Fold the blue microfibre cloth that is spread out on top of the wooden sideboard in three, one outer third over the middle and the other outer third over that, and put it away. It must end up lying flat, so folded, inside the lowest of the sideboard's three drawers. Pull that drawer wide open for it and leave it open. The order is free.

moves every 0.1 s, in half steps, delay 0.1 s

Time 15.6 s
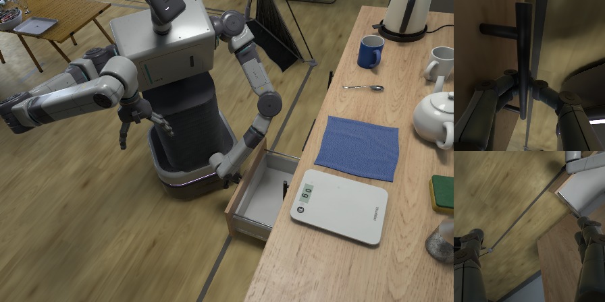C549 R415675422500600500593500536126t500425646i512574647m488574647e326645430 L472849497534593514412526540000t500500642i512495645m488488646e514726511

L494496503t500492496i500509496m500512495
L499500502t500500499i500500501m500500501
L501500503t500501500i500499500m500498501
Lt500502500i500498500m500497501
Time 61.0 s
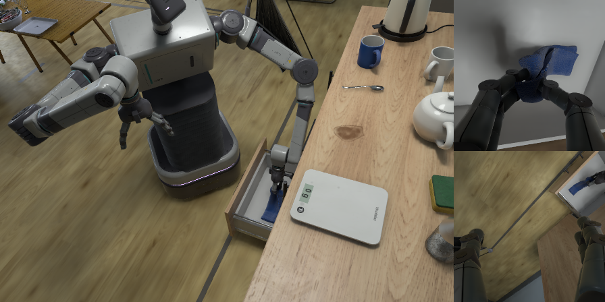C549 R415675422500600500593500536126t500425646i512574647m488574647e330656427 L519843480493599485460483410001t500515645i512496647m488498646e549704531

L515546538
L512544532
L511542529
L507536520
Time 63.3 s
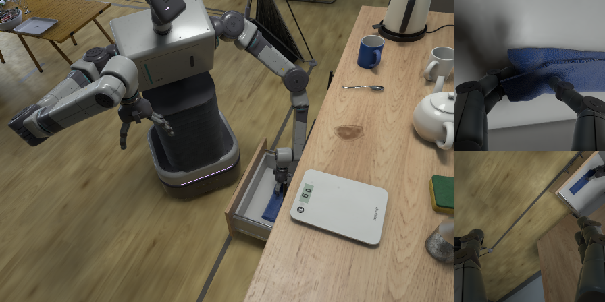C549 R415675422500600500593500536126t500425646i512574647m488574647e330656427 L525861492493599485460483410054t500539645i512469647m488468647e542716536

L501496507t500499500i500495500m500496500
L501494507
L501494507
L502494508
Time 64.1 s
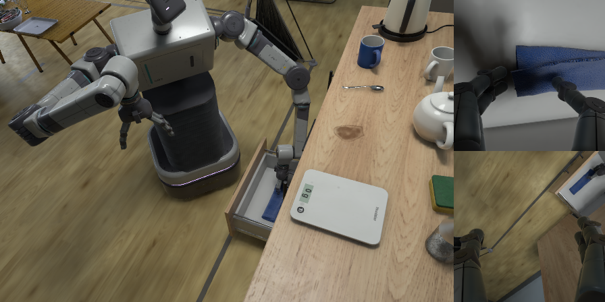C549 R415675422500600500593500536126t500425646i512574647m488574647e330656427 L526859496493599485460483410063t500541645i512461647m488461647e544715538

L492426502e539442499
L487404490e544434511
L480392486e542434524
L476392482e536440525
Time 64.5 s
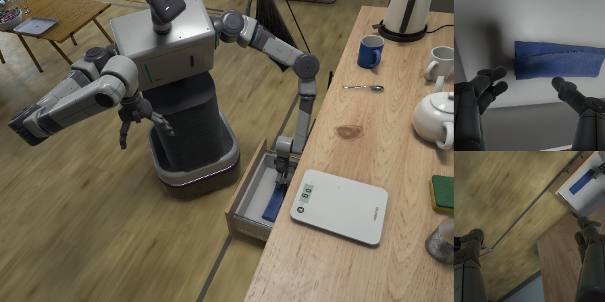C549 R415675422500600500593500536126t500425646i512574647m488574647e330655427 L525843495493598484460483410063t500541645i512461647m488461647e552703539

L476390477e530444524
L476392477e525448525
L476392477e520452525
L478394478e517454523
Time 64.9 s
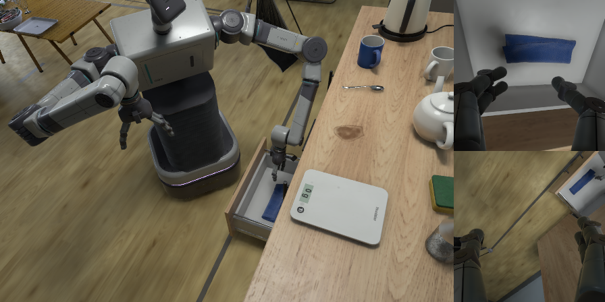C549 R415675422500600500593500536126t500425646i512574647m488574647e330656427 L520821491493599484460483410063t500541645i512461647m488461647e559690546

L480404479e512462519
L484426484e507474511
L488454493
L493476496
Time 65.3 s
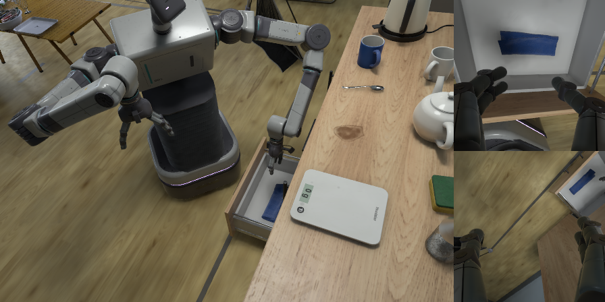C549 R415675422500600500593500536126t500425646i512574647m488574647e330656427 L517804487493599484460483410063t500541645i512461647m488461647e562681551

hold
hold
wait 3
L502498501
hold
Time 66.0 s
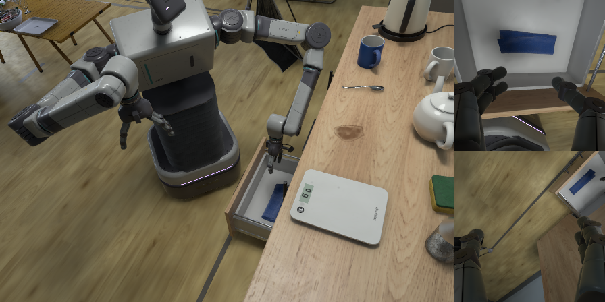C549 R415675422500600500593500536126t500425646i512574647m488574647e330656427 L516802487493599485460483410063t500541645i512461647m488461647e562681552

hold
hold
hold
hold
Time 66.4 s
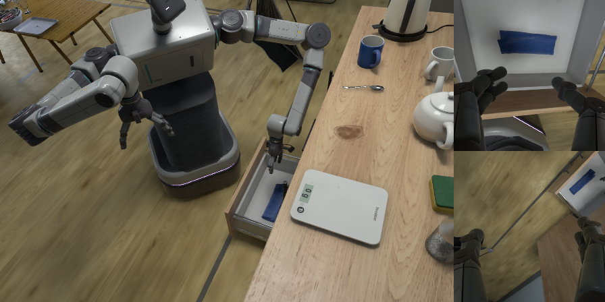C549 R415675422500600500593500536126t500425646i512574647m488574647e330656427 L517802487493599485460483410063t500541645i512461647m488461647e562681552

hold
hold
hold
hold
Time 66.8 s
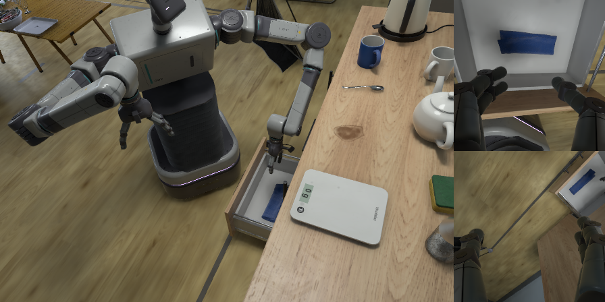C549 R415675422500600500593500536126t500425646i512574647m488574647e330656427 L517802487493599485460483410063t500541645i512461647m488461647e562681552

done
